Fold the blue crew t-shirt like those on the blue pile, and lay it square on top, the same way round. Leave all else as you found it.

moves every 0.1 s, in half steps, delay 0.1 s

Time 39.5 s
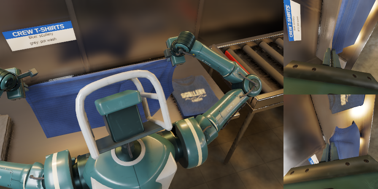C546 R527652459482579558524561424004e599650406 L376655414485580558521559422004e356657330

R486524535 L482528536
R486528537 L484526533
R487530539 L488526533
R488528537 L487526531
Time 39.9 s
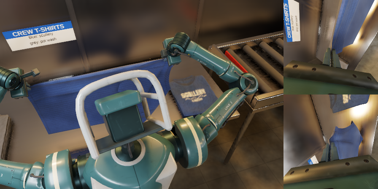C546 R524658466482579558524561424004e597651408 L373661422485580557521559422004e356659333

R488528535 L485526531
R488528537 L488526533
R490528536 L490528534
R491528538 L488528537
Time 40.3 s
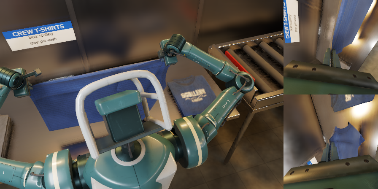C546 R521664474482579558524561424004e595652411 L370667428485580558521559422004e356661336

R489528539e486500513 L486526537
R488526537e484498513 L486524537
R488526537e486502513 L488524535e503500518
R488528537 L488528535
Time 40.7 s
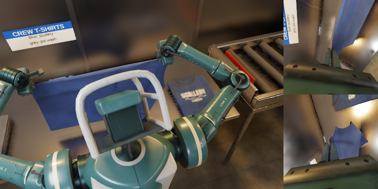C546 R519670482482579558524561424004e592653414 L368673436485580558521559422004e357663340

R488528537 L488528535
R488528537 L488532535
R488526537 L488530535
R488526535 L486528535
